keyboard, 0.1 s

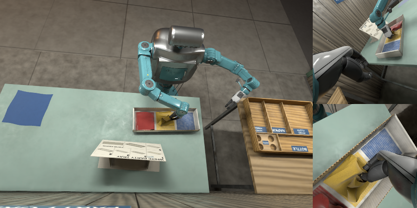R 267 1237 465, -63 77 -9, 76 64 11, 0, tips 14 37 125, 20 49 125, 4 48 126. L 671 1085 529, -19 96 -20, 65 28 71, 27, tips 15 -26 124, 21 -68 125, 4 -68 125. Base. Camera 2076, 11 90 42, 99 -13 0

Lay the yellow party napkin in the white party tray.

-
